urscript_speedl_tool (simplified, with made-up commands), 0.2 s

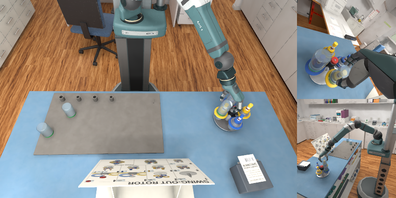R 414 701 460, 0 100 1, 66 1 -75, 51, tips 15 12 125, 21 78 126, 4 79 126. Base. Camera 862, 3 83 56, 100 -4 0

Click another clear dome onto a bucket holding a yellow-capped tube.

speedl(in_tool([0.000, 0.000, 0.000, 0.00, 0.00, 0.00]), a=5)
rq_move(83)
set_thumb([0.000, -0.006, -0.001])
set_index([0.000, 0.018, -0.003])
set_middle([0.000, 0.014, -0.003])
set_base([0.000, 0.000, 0.00])
